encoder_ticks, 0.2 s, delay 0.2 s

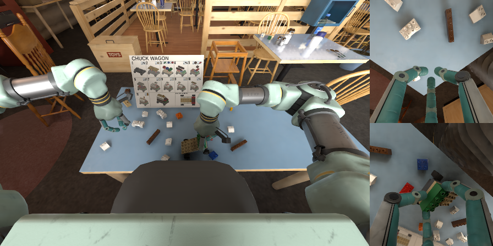R joints 83 28 -86 125 -134 116 141, 374 -80 829, 0 0 -100, -14 99 0, 47, tips 0 -18 140, 37 10 145, -36 6 145. L joints 98 58 -98 120 -120 105 -74, 420 280 861, 0 0 -100, -23 -97 0, 16, tips 0 16 146, 14 -8 146, -13 -8 147. Torso joints 264. Base. Head 0 52. Camera 101 1 1293, 62 0 -79, 0 -100 0
2991,2361,1069,3475,528,3365,3653,47,0,-18,140,37,10,145,-36,6,145,3159,2705,933,3413,679,3240,1202,16,0,16,146,14,-8,146,-13,-8,147,264,0,0,2048,2047,2635

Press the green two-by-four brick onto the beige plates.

2982,2357,1063,3473,518,3359,3658,31,0,-18,140,9,5,136,-8,5,136,3158,2705,933,3413,679,3240,1202,16,0,16,146,14,-8,146,-13,-8,147,264,0,0,2048,2049,2635
